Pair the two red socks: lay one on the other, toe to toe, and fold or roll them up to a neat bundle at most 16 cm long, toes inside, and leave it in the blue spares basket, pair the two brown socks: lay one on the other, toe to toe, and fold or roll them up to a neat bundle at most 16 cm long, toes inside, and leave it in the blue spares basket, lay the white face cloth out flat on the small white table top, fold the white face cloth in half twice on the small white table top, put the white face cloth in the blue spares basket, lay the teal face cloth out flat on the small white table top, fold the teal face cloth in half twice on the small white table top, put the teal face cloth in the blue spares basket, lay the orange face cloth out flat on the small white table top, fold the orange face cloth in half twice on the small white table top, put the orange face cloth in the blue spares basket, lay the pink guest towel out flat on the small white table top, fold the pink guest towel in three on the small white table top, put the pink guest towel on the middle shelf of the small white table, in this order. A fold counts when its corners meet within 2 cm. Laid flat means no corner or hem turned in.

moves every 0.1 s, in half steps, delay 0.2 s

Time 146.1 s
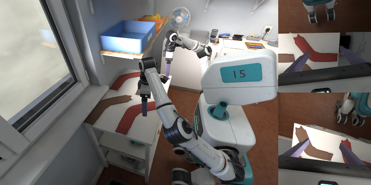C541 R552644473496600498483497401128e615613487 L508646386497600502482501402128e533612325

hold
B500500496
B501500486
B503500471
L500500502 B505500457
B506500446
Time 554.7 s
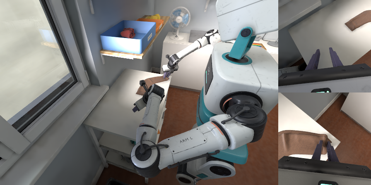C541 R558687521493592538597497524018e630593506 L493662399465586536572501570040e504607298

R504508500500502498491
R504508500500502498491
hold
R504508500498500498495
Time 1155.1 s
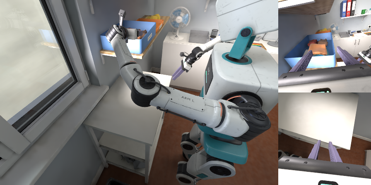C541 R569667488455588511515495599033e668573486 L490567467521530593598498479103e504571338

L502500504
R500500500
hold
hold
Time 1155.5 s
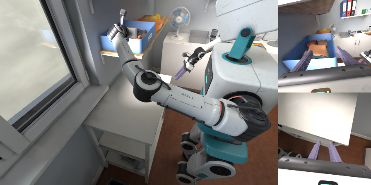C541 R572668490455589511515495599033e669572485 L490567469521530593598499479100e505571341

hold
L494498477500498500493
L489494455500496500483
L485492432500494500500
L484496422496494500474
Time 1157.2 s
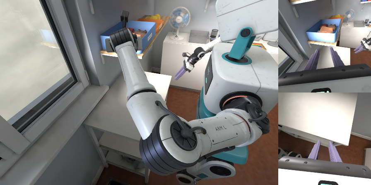C541 R572668490455589511515495599033e669572485 L483568410489549586599499513045e512558284

L517518413482474496500
L521518416483474494500
L523524418483472494500
L524526424483474494500
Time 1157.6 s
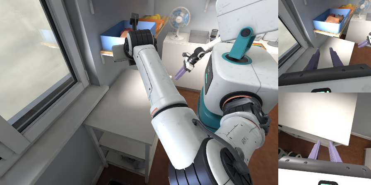C541 R572668490455589511515495599033e669572485 L486572391475560576595499532041e523555270

L521520438487478495500
L515514457490484495503
L506508479494492495500
hold
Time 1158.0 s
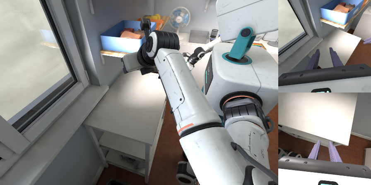C541 R572668490455589511515495599033e669572485 L491577376464568564587499549041e531556261

L500500500
L500500500498500500496
L500500500
hold
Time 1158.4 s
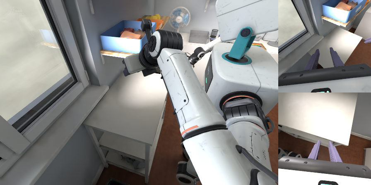C541 R572668490455589511515495599033e669572485 L491577374464570562586499551044e532556260

L500500500500502500506
hold
hold
hold
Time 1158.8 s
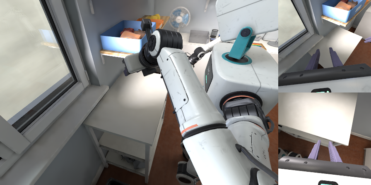C541 R572668490455589511515495599033e669572485 L491577374465570562587499550040e532556260

R500504500 L500504500
R500510500e500510500 L500510500e504506498
R500516500e500518498 L500518500e504516500
R500524500e500524498 L500524502e500524500
R500530500e500530500 L500530502e500530500
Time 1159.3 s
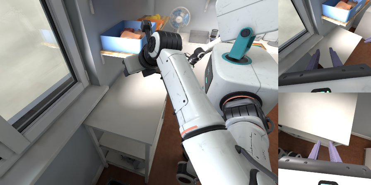C541 R572669490455589511515495599033e669573485 L491578374465570562586499550040e532557260

R500536500e500538500 L500536500e500538500
R500544500e500542500 L500542500e500544498
R500548500e500546502 L500548500e500546498
R500554500e497548506 L500554500e500548496
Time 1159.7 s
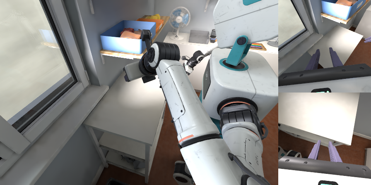C541 R572676490455589511515495599033e669579485 L491585374465570562587499550040e532564260

R500548500e498544504 L500548500e500544498
R500542500e500542500 L500544500e500542498
R500540500e500542500 L500540500e500542500
R500542500e500542500 L500542500e500542500
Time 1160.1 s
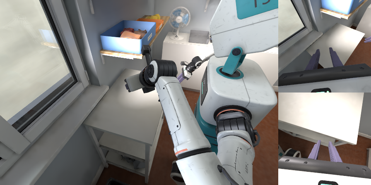C541 R572687490455589511515495599033e668589486 L491596374465570562587499550040e532574260

R500542500e500542500 L500542500e500542500
R500542500e500542500 L500542500e500542498
R500540500e500540500 L500540500e500542500
R500540500e500542500 L500540500e500542500
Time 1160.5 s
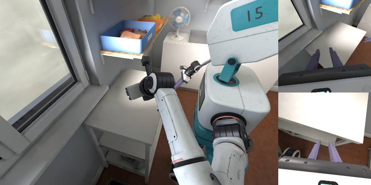C541 R572696490455589511515495599033e668599486 L491606374465570562587499550040e532583260

R500540500e502542498 L500540500e500540500
R500542500e500542500 L500542500e500542498
R500542500e500540500 L500542500e500542498
R500540500e500540500 L500540500e500540500
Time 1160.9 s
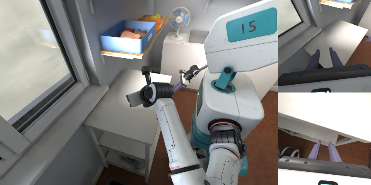C541 R572705490455589511515495599033e668608486 L491615374465570562586499550040e532592260

R500538500e500538498 L500538500e500540500
R500542500e500542500 L500540500e500542500
R500544500e500544500 L500544500e500544498
R500542500e500542500 L500542500e500542498
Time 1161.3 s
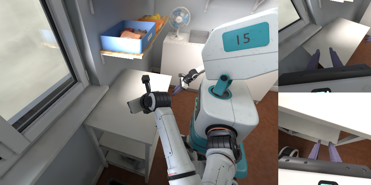C541 R572714490455589511515495599033e668617486 L491624374465570562586499550040e532601260

R500542500e500540500 L500542500e500542498
R500540500e500540500 L500540500e500542500
R500540500e500542500 L500542500e500542500
R500542500e500542500 L500542500e500540498
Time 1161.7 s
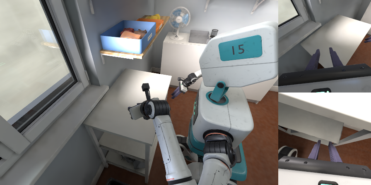C541 R572724490455589511515495599033e668626486 L491633374465570562587499550040e532611260

R500540500e500540500 L500540500e502540498
R500542500e500542500 L500542500e500542500
R500542500e500542500 L500542500e500542500
R500542500e500542500 L500542500e500542500
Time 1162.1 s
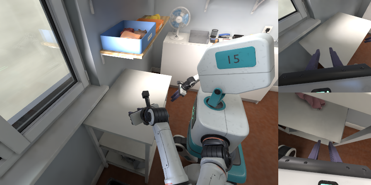C541 R572734490455589511515495599033e668638486 L491643374465570562587499550040e532622260

R500542500e500542500 L500540500e500542500
R500540500e502542498 L500540500e500542500
R500542500e500542500 L500544500e500544500
R500544500e500542500 L500544500e500544498
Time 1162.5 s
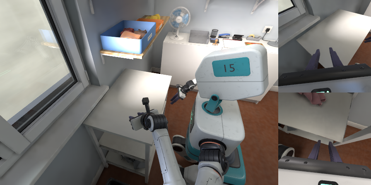C541 R572742490455589511515495599033e668645486 L491652374465570562586499550040e532629260

R500542500e500542500 L500542500e500542500
R500538500e502540498 L500538500e500540500
R500532500e502538496 L500532500e502538500
R500526500e505530494 L500524500e502532502
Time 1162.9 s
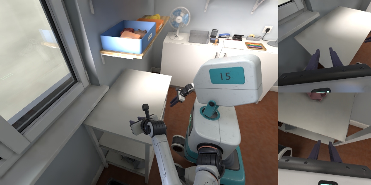C541 R572752490455589511515495599033e668654486 L491661374465570562587499550040e532638260

R500518500e502520498 L500518500e500522500
R500512500e500512500 L502510500e500510500
L500506500
hold
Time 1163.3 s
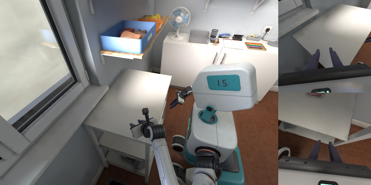C541 R572757490455589511515495599033e669661485 L491667374465570562587499550040e532645260

hold
hold
hold
R494500497500496500500
R484502496504490498500e482500516
